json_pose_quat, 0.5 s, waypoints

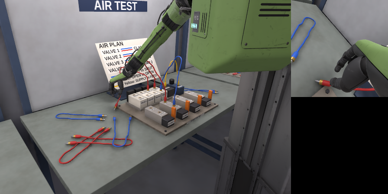R 299 -641 936, 6 -2 -100, 87 -49 6, 2, tips 20 32 124, 21 64 126, 6 33 91, -12 73 122. Base. Camera 303 397 1361, -15 -91 -39, -99 16 0
{"arm": {"position": [0.299, -0.641, 0.936], "rotation": [0.026, 0.864, 0.502, 0.020], "gripper": 0.002, "thumb": [0.020, 0.032, 0.124], "index": [0.021, 0.064, 0.126], "middle": [0.006, 0.033, 0.091], "ring": [-0.012, 0.073, 0.122]}, "base": [0.000, 0.000, 0.000]}

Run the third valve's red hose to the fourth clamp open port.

{"arm": {"position": [0.300, -0.642, 0.915], "rotation": [0.022, 0.864, 0.502, 0.017]}}
